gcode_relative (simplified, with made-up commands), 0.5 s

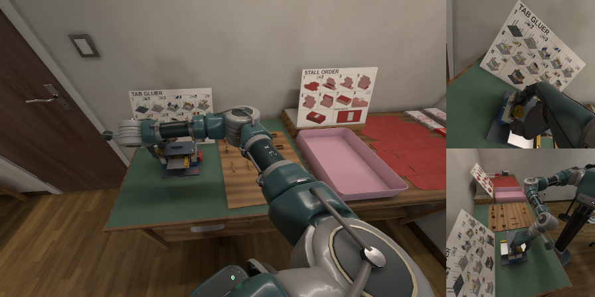R 641 -18 134, 1 0 -100, 86 -52 1, 43, tips 15 18 125, 24 75 125, 6 76 126, -10 40 66, -21 39 59. Base. Head -30 47. Camera 124 -41 620, 59 -34 -73, -50 -86 0

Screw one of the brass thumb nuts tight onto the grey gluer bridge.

G91 G1 X-0.5 Y-1.0 Z0.1 A-0.5 B0.1 C46.4 S42.9
